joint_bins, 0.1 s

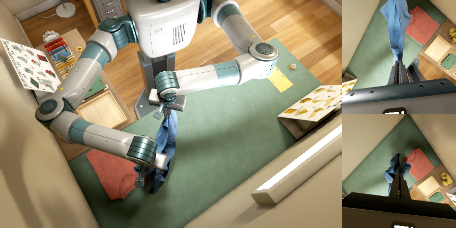R joints 104 45 -87 93 100 -103 88, 631 -297 545, 0 -1 -100, -63 -78 1, 3. L joints 107 -2 -84 95 -73 93 -117, 466 -152 546, 1 0 -100, -58 -81 0, 3. Torso joints 937. Base. Camera 784 -276 1452, -32 14 -94, 38 92 1

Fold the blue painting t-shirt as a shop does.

127 120 129 124 129 128 124 3 129 133 128 134 129 128 138 4 128 128 128 128
